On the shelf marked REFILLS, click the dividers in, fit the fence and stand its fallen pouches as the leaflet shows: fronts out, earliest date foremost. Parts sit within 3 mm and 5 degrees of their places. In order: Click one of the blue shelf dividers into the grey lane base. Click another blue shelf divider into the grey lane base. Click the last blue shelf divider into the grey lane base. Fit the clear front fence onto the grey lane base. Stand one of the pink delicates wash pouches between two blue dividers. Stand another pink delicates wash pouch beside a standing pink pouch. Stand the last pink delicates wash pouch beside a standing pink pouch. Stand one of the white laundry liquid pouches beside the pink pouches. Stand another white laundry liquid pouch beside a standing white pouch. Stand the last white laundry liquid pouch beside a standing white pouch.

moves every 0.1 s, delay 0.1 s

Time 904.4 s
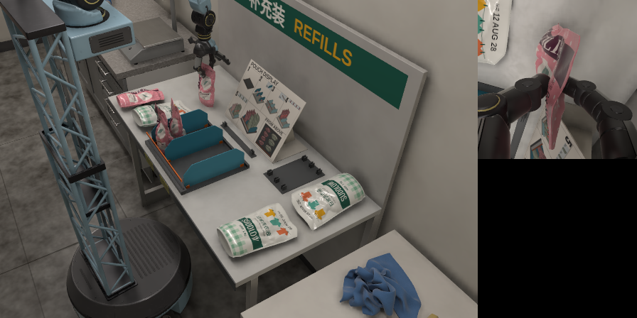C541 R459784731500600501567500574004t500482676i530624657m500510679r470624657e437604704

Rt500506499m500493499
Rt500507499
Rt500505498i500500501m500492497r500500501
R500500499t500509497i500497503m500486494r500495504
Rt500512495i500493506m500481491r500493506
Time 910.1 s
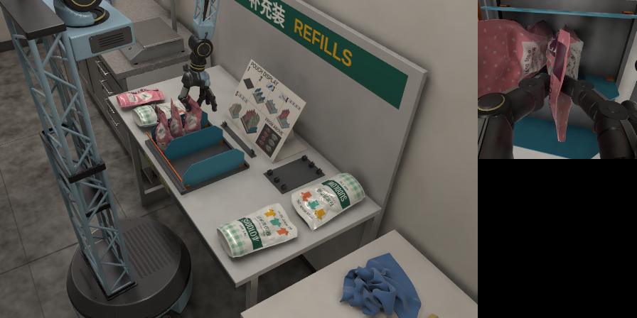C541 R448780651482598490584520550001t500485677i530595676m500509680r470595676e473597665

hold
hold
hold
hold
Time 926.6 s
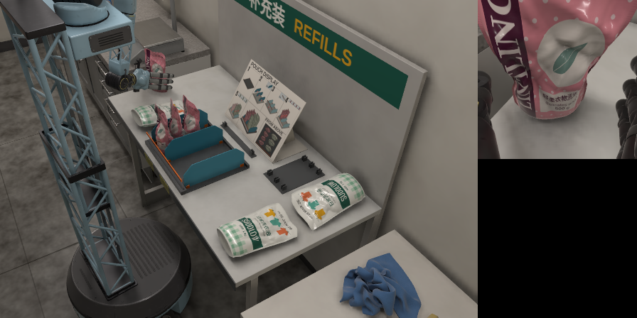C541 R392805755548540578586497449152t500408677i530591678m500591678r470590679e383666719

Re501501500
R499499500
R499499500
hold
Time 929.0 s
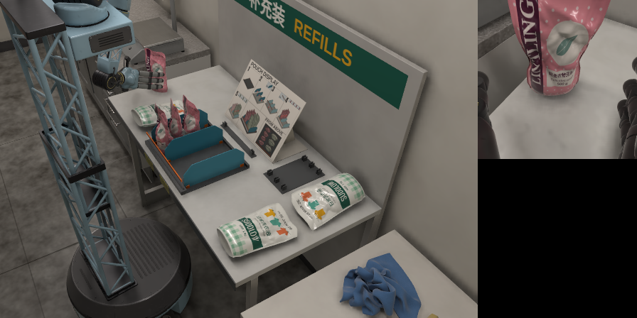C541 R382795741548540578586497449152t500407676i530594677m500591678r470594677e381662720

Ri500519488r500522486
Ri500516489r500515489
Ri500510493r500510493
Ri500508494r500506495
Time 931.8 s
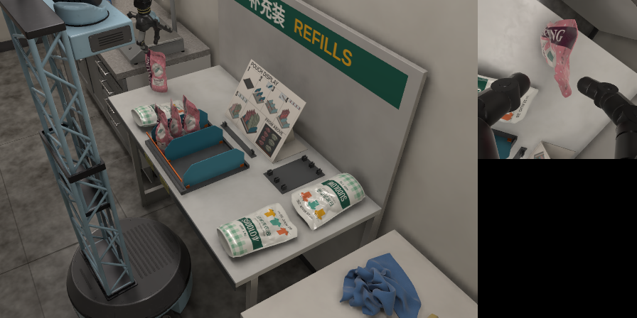C541 R392760757502599512544488589053t500457676i530624658m500534678r470625657e384580714

R505527518490488499500t500508498i500497502m500483496r500496503
R503539511495494499500t500502500i500502498m500501500r500501499
R502543504t500503500i500504496m500502501r500504496
R501538500t500501501i500503497m500509502
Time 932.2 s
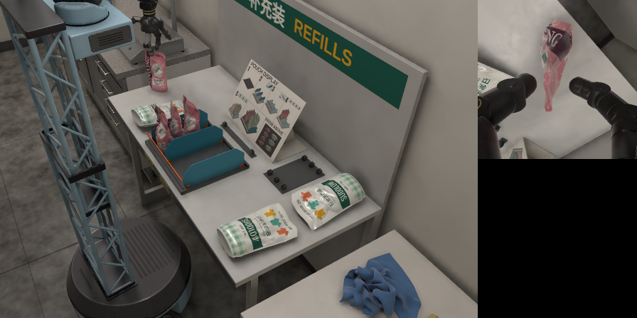C541 R394772763502600499529500596040t500463675i530619662m500527677r470620662e377594719

R501528500i500503497m500505501r500505496
R500519500i500503497
R500513499i500507494
R500506499
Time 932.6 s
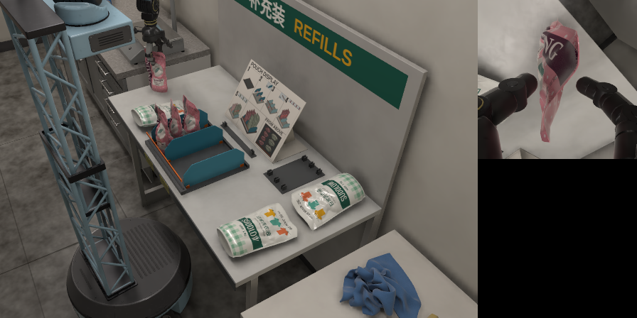C541 R394783763502600500529500596045t500464676i530618663m500533678r470622659e378606722

Ri500508493
Ri500504497
hold
hold
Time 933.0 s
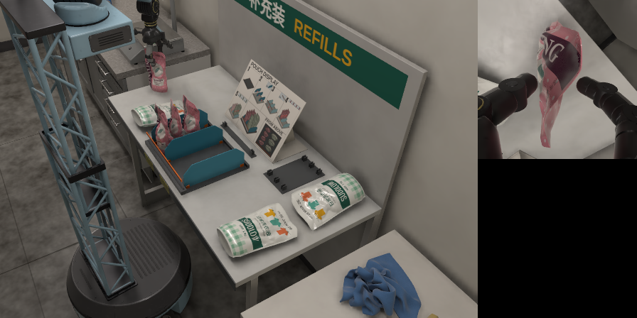C541 R394784763502600500529499596046t500464676i530624657m500533678r470623659e378607722

Rt500504500m500496500
Rt500505500m500495500
Rt500505500m500495500
Rt500505500m500495500
Rt500505500m500495500
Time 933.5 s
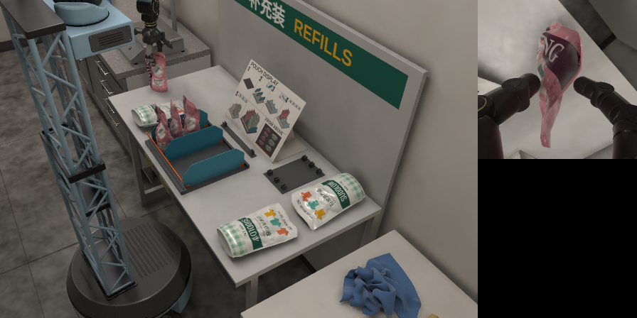C541 R394784763502600500529499596037t500469676i530625657m500529678r470623659e378607722

Rt500505500m500495500
Rt500505500m500495500
Rt500505500m500495500
Rt500505500m500495500
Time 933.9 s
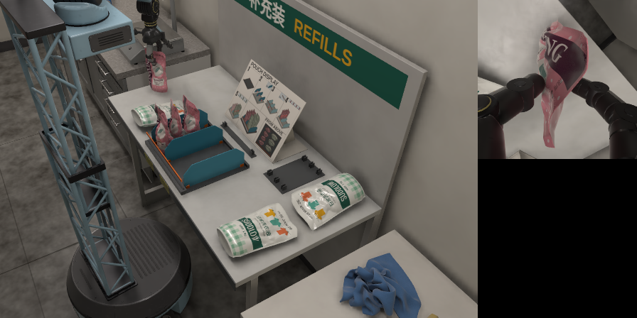C541 R394784763502600500529499596026t500474676i530625657m500523678r470623659e378607722

Rt500505500m500495500
Rt500505500m500495500
Rt500505500m500495500
Rt500506500m500494500
Rt500506499m500494499
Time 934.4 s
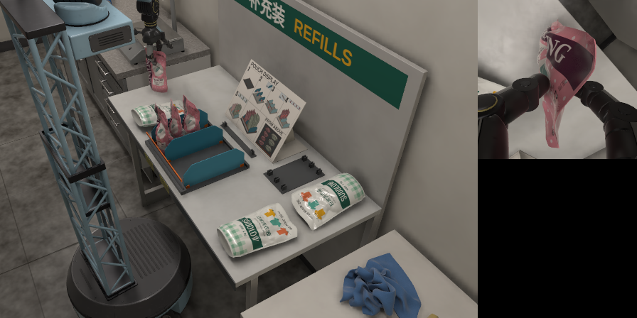C541 R394784763502600500529499596014t500480676i530625657m500517679r470623659e378607722

Rt500507499m500493499
Rt500507499m500493499
R500499500t500502499m500497499
Rt500506498i500498502m500491497r500501499
Rt500510496i500493506m500485494r500497502
R500500500t500513495i500493506m500482492r500493506
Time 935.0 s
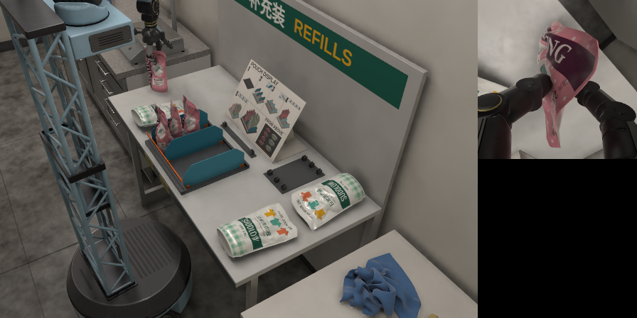C541 R394784763502600500529499596007t500483677i530624658m500513679r470622659e378607722

Ri500492506r500492507
Ri500492506r500493505
Ri500492506r500494504
Ri500492505r500494504
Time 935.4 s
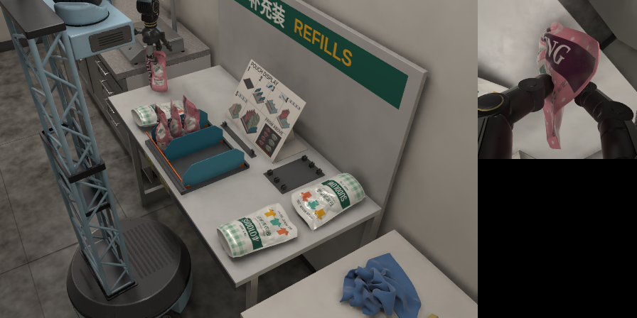C541 R394784763502600500529499596001t500486676i530614666m500510678r470611668e378607722

R500497500i500492505r500494504
R500494499i500492505r500494503
R500489499i500492505
R500484500i500493504r500497502
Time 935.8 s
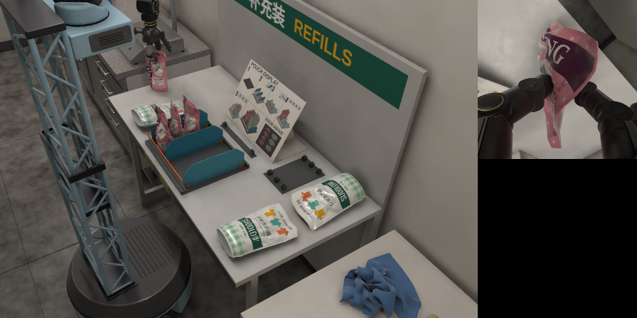C541 R394783763502600500530499596001t500486676i530604672m500510678r470604672e378606722

R500479501r500495503
R500475500r500495502
R501470497500501500500i500498501r500499500
R505462493499505501500r500499500
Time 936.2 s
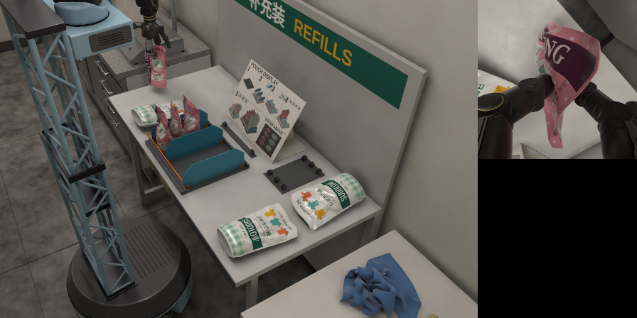C541 R394775763502600500530499596001t500486676i530598675m500510678r470598675e378600721

R509456488498508502500r500497501
R515452483497509502500
R519451478497508502500i500499500r500497501
R523451473497508502500r500498501
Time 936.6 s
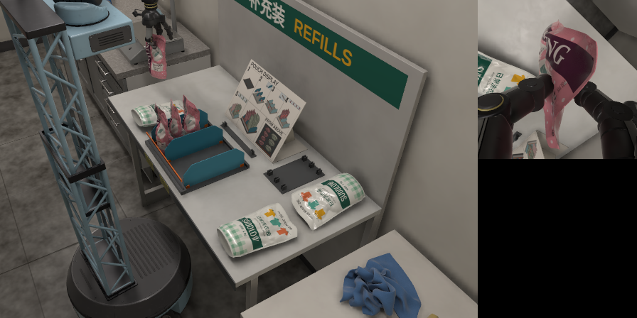C541 R398758758500600499539501592001t500486676i530597676m500510678r470596676e380585716

R527455468497509502500i500499500
R531464462497509501500i500498500
R534476457497509501500
R535488455497509502500e530484484
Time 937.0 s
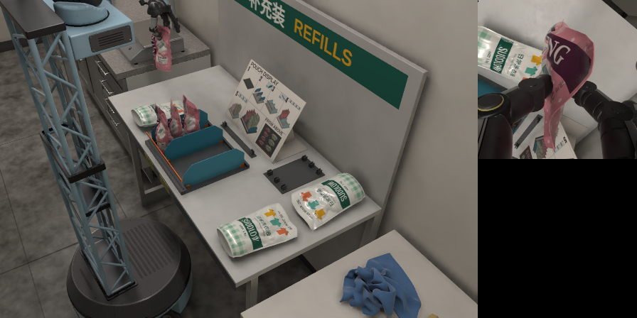C541 R409742744498600496550505587001t500486676i530595676m500510678r470595676e388567707

R536496455497509502500
R536499456497509502500
R535499456497509502500
R535499456497509502500
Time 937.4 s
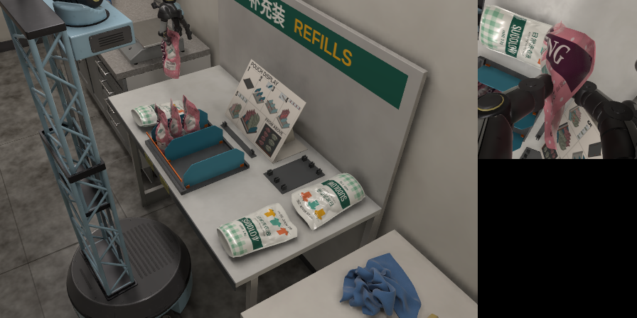C541 R422740726494600493560509579001t500486676i530594676m500510678r470594676e401562700

R535499455498508501500
R535498456498508501500
R534498455497509502500
R534497455497509502500
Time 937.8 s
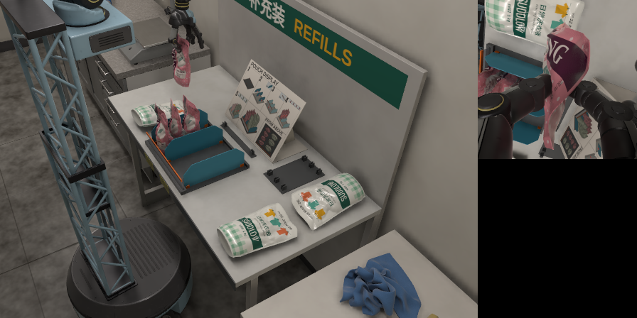C541 R436740708491599492569512571001t500486676i530594676m500510678r470594676e417560693

R533498456497509502500
R532499455498508501500
R530499454498508501500
R530498454498509501500
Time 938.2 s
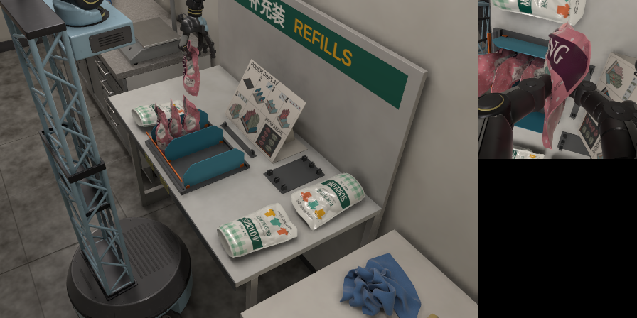C541 R449741689488599490577516562001t500486676i530594676m500510678r470594676e431559684

R528497456497509502500
R525498459497509502500e523501481
R522498465498507501500e520502484
R518499471e516501485
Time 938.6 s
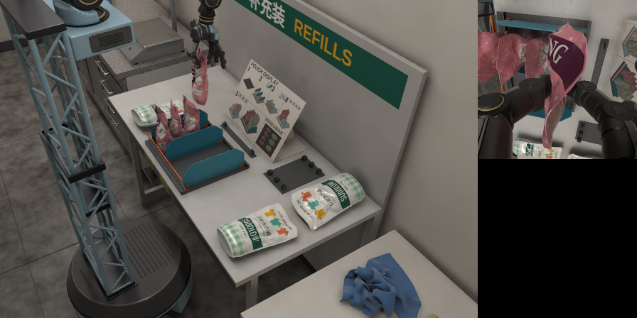C541 R459740672484598489584520551001t500486676i530594676m500510678r470594676e443559675

R513499478e513501487
R509500483e509501491
R506502490e507504496
R503511495e508511501
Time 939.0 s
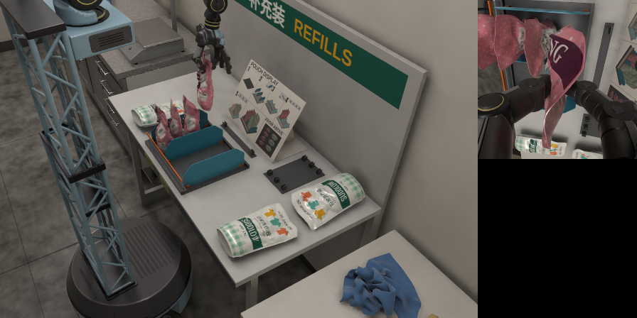C541 R464741663484598489584520550001t500486676i530594676m500510678r470594676e449560669

R501521499e512520505
R501530500e517528506
R501536500e520534506
R501539498e521537505
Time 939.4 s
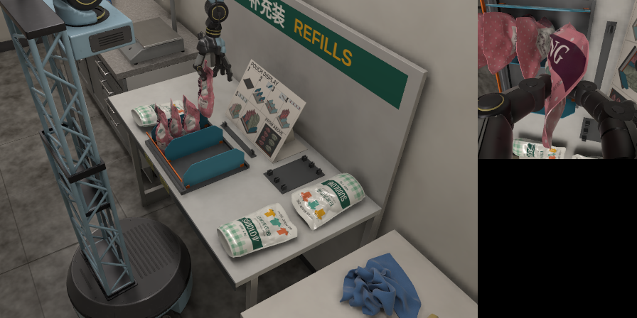C541 R465751662484598488584520550001t500486676i530594676m500510678r470594676e454567670

R499540498e520538505
R498539498e519538503
R496535498e516534502
R496527497e512527500
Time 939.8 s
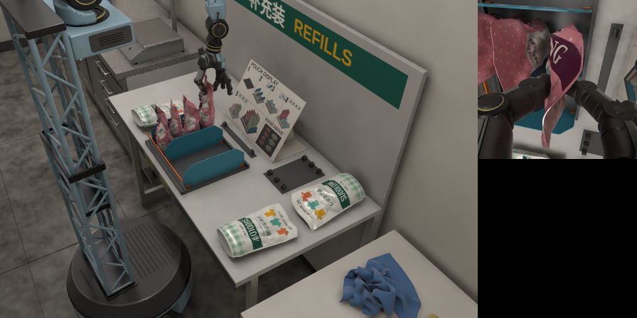C541 R465768662484598488584520550001t500486676i530594676m500511678r470594676e463582672

R495520498e509521500
R495516498e507517499
R496514499e506514499
R498512498e505513499
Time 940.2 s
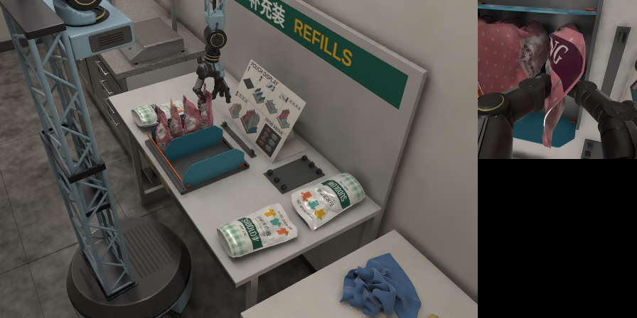C541 R463777661484598488584520550001t500486676i530594676m500511678r470594676e467592673

R499508498e504509499
Re502504499
hold
hold
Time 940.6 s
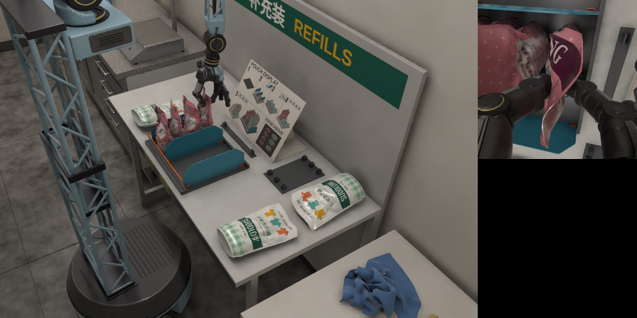C541 R462780660484598488584520550001t500486676i530594676m500511678r470594676e468596673

hold
hold
hold
hold
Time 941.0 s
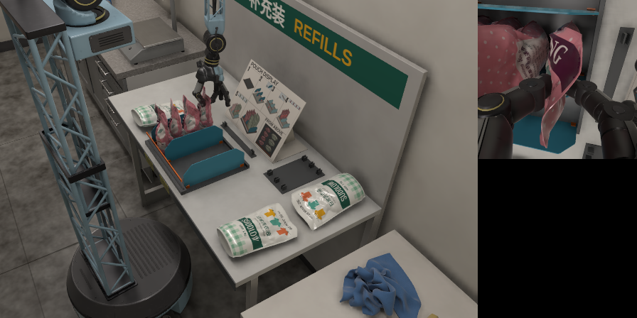C541 R462780660484598488584520550001t500486676i530594676m500511678r470594676e468596673

hold
R501500501i500501500r500501500
R502500501t500503498i500509496m500492496r500509495
R502499501t500495500i500522488m500503499r500517491
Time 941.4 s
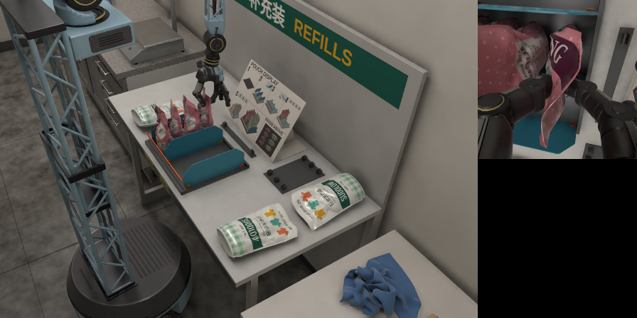C541 R463780661484598488584520550001t500487675i530595676m500511678r470596676e468596673

R502497501t500490501i500521487m500510500r500521487
R501493501t500491500i500516489m500509499r500519487
R500488500t500492500i500512491m500508500r500514489
R500478500t500497500m500503500
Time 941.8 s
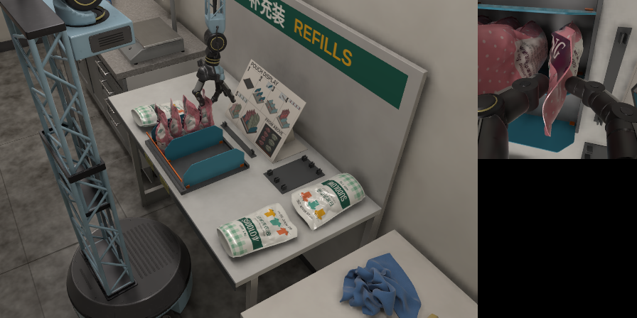C541 R463779661484598488584520550019t500478676i530619662m500520678r470619662e468595673

R500466499
R502456496m500499500
R506453491
R516467478499495498500
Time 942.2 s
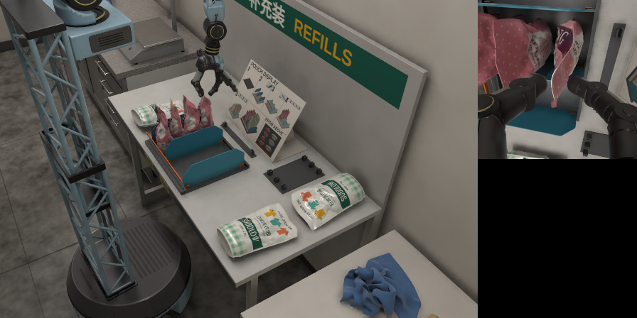C541 R464764660485598489584519550023t500476676i530624657m500522678r470624657e464583671

R526486465499489496500
R532500455498486496500
R534503454498486495500
R533504453498487495500
